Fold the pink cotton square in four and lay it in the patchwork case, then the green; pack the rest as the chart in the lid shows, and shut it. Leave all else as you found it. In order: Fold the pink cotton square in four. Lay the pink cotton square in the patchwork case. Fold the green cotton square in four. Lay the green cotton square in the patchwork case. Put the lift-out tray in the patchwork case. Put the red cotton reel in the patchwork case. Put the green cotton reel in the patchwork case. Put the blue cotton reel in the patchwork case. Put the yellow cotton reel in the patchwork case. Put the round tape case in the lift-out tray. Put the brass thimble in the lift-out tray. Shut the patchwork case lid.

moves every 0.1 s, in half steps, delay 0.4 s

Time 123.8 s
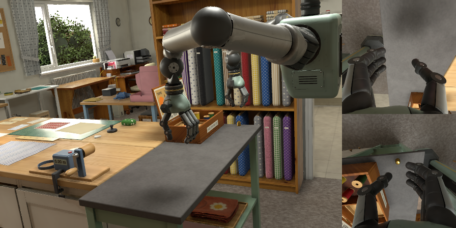C514 R572606698505600497589494454031t500475645i523523647m500524647r477524647e637511708 L495591530501600499413501549059t500539645i523463647m500462647r477462647e522506466

R500556500499500498500
R500558500
R503560501
R504556500e485532502
R503546498e493530504
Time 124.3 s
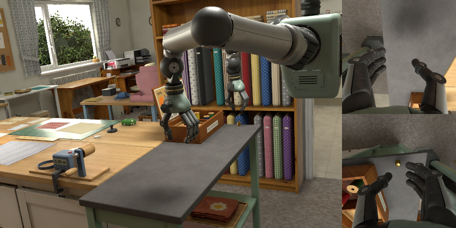C514 R572615698506600497589493454031t500475645i523523647m500524647r477524647e635514708 L495591530501600499413501549059t500539645i523463647m500462647r477462647e522506465

R503536498t500501500i500498500m500497500r500497500e492520502
R502520499t500505500i500495500m500494500r500494500
R502506499t500508500i500495500
Rt500505500i500495500m500494500r500494500
Rt500505500i500495500m500494500r500494500
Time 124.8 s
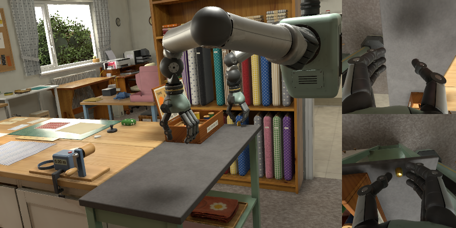C514 R572629698506600497589493454030t500475645i523523647m500523647r477523647e631521709 L495591530501600499413501549059t500539645i523463647m500462647r477462647e522506465

Rt500505500i500495500
Rt500503499i500499499m500498499r500498499
Rt500506498i500497499m500496498r500497498
R502496499t500504499m500497499r500498499
R502476499
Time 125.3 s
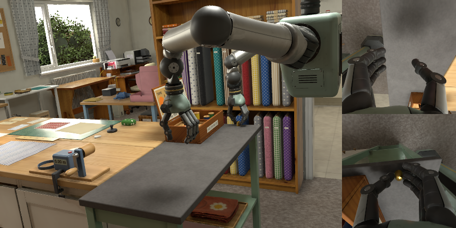C514 R572630698506600497589493454014t500483645i523515647m500515647r477514647e631521709 L495591530501600499413501549059t500539645i523463647m500462647r477462647e522506465

R499452498
R493426495r500498499
R481410490t500502499m500498499r500497499
R449424478t500503499i500499500
R415448467t500504499m500497500e413466480
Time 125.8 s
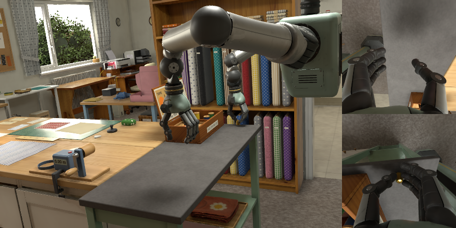C514 R571625698506600497589494454008t500487644i523513646m500512646r477513646e633519709 L495591530501600499413501549059t500539645i523463647m500462647r477462647e522506465

R397468459i500498500m500498500r500497500e392472471
R394478458e391482465
R395486456m500498499
R396490457t500501499r500498499
R397496459t500501500i500501501m500499500
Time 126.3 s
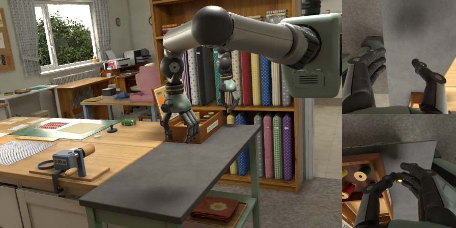C514 R554608691506600497589494454006t500488644i523512646m500511646r477512646e619511705 L495591530501600499413501549059t500539645i523463647m500462647r477462647e522506466

R397502459t500500501r500499500
R405506461
R414504465i500501500
R438502475t500500499m500501500
R463502486
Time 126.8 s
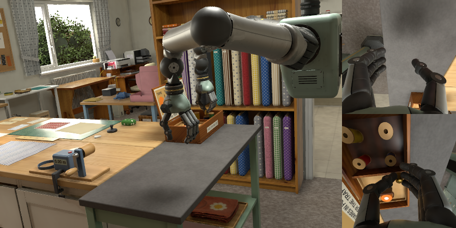C514 R525606679506600497589493454006t500487644i523511646m500511646r477512646e590511691 L495591530501600499413501549059t500539645i523463647m500462647r477462647e522506465

R485500494
hold
hold
Rm500499500
R503500501t500500501
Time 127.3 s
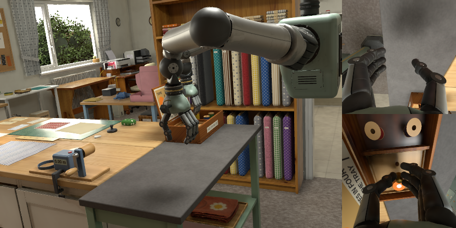C514 R509607673506600497589493454008t500486644i523512646m500512647r477512647e577513679 L495592530501600500413501549059t500539645i523463647m500462647r477462647e522506465

R505504504500510500500
R509508509500524500500
R516514512500536500500e508504510
R518518515500542500500e511500512
R513514511501538502500
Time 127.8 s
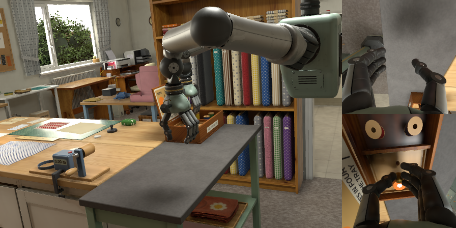C514 R509608673506600497587493452008t500485645i523512646m500511647r477512647e577514679 L495591530501600500413501549059t500539645i523463647m500462647r477462647e522506465

R511514508500528500500
R507520505500514500500
R504526503t500501499
R503526501
R504522500500500500500
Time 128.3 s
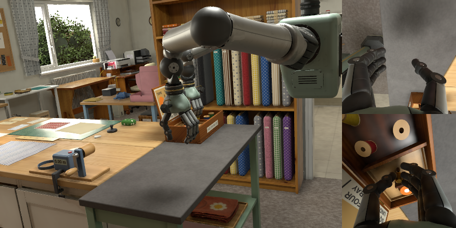C514 R512612676504600495567494426008t500485645i523512646m500511647r477512647e580515683 L495591530501600500413501549059t500539645i523463647m500462647r477462647e522506465

R504514500
hold
hold
Rr500500499
Rr500500499
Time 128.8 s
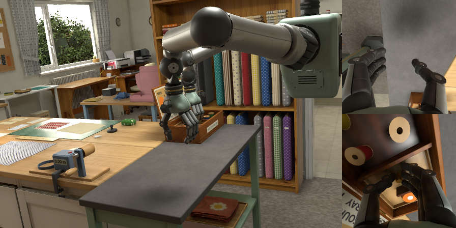C514 R512618676504600495565494425008t500486645i523512646m500511647r477512647e579519683 L495591530501600500413501549059t500539645i523463647m500462647r477462647e522506465

Rt500499500r500501500
Ri500501500m500501500
Rt500498500i500502500m500502500r500501501
Ri500502500r500502500
Rt500496500i500504500m500504500r500504500
Ri500504500m500506500r500505500
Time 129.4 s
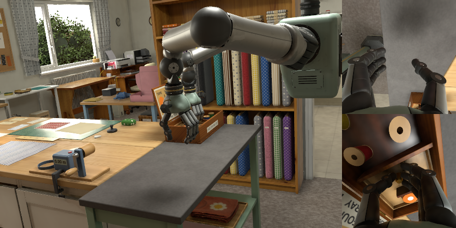C514 R512618676504600495566494425008t500485645i523512646m500511647r477513646e579519683 L495591530501600500413501549059t500539645i523463647m500462647r477462647e522506465

Rm500505500
Rr500502500
R503494501t500499500
R503472501
R503444501t500498500i500502500m500501500r500502500
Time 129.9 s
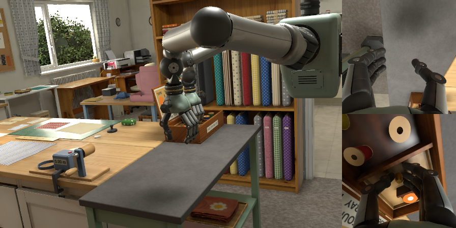C514 R512618676504600495566494425018t500481645i523517646m500517647r477517647e579519683 L495591530501600500413501549059t500539645i523463647m500462647r477462647e522506465

R498412505502498503500t500495500i500505500m500505500r500505500
R493388508504494507500t500492500i500508500m500508500r500508500e514422492
R491378512508488510500r500506500e516414487
R485374518511486512500e517426486
R480376522511486515500e516434484
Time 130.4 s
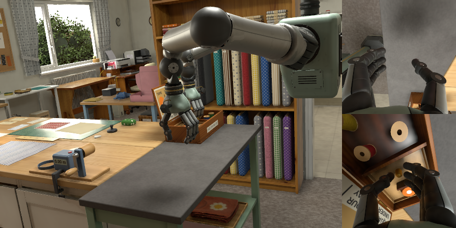C514 R512607677503600496566495425023t500479645i523519646m500519647r477520647e581513683 L495591530501600499413501549059t500539645i523463647m500462647r477462647e522506465

R473380529511484515500e510434474
R456394540514480517500e499448466
R438414549517478522500e489468467
R426444555520476523500
R421470560520476523500
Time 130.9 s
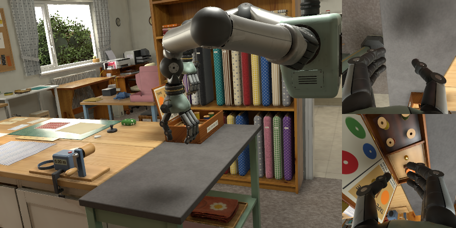C514 R506573683491599505575510435036t500473645i523526647m500526647r477526647e587491680 L495591530501600500413501549059t500539645i523463647m500462647r477462647e522506465

R438490549515480519500
R460498531510488513500e482528501
R485500515
R500500504502498503500
hold
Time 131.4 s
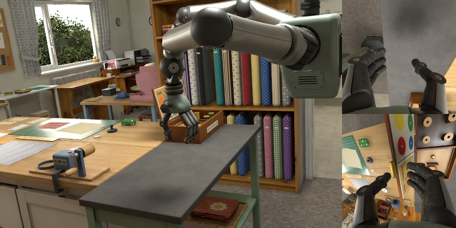C514 R486559696470594516583534455036t500472645i523526647m500526647r477526647e583488674 L494592530501600500413501549059t500539645i523463647m500462647r477462647e522506465

hold
R507520496t500502500i500498500m500498500r500498500
R512538493t500505500i500495500m500495500r500495500
R525534488499502503500m500495500r500495500
R542520481501502506500t500505500i500495500m500495500r500495500
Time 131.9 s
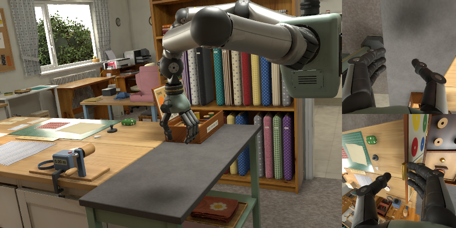C514 R484559698466593517583538458036t500472645i523526647m500526647r477526647e583491675 L495591530501600500413501549059t500539645i523463647m500462647r477462647e523506465

R561506470505500509500t500502500i500499500m500499500r500498500
R578498459506500510500t500505498i500498499m500498499r500498499
R588502453504500511500t500507498i500497499m500497499r500497499
R592514451504500511500t500508498i500496499m500496499r500496499e577500544
R595530452507500512500e569506537
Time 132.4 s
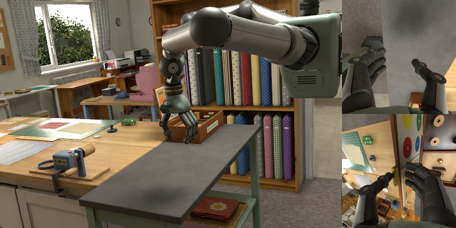C514 R492567694463591519581542458026t500477645i523520647m500521647r477520647e593491685 L494592530501600500413501549059t500539645i523463647m500462647r477462647e522506465

R594544450507500512500t500505499i500497500m500497500r500497500e560516533
R590558452507500512500t500495502i500502501m500502501r500502501e543526528
R583570456507500512500r500503501e531532526
R571584463506500515500e512540521
R559592470508500514500e497552520
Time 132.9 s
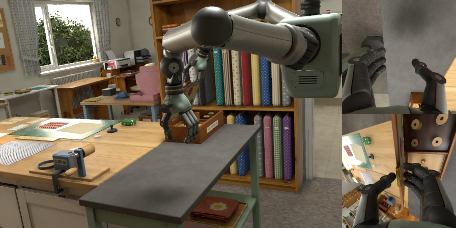C514 R516572681452584525575554461014t500485643i523517645m500517646r477516646e614492697 L495591530501600500413501549059t500539645i523463647m500462647r477462647e522506465

R546590476507500512500e491576521
R532582484506500510500e492578518
R522566490505500509500
R515548494504500507500e503554510
R510534497e510548510
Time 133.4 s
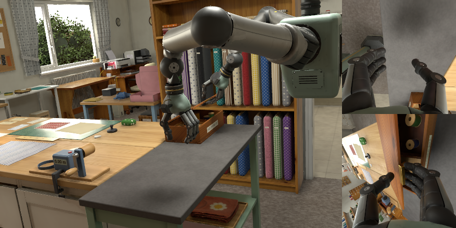C514 R533595672441575530567566465022t500480645i523519647m500520647r477520647e617505703 L495591530501600500413501549059t500539645i523463647m500462647r477462647e522506465

R506524499502500503500e510536506
R503514498e506524503
R502508499e506512499
R502504499i500499500e503504498
R503504501501500502500e504506500
